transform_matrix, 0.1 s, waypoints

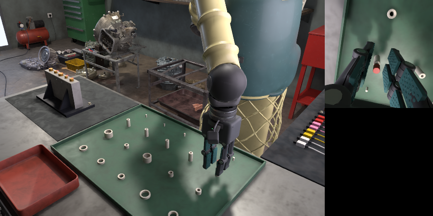R 781 163 59, 0 0 -100, -16 -99 0, 26. Camera 1323 344 522, -74 -48 -48, -55 84 0
matrix: 0.987 -0.163 0.000 0.781 -0.163 -0.987 0.003 0.163 -0.001 -0.003 -1.000 0.059; gripper: 0.026

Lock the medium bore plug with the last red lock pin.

matrix: 0.986 -0.165 -0.001 0.781 -0.165 -0.986 0.003 0.163 -0.001 -0.003 -1.000 0.059; gripper: 0.007
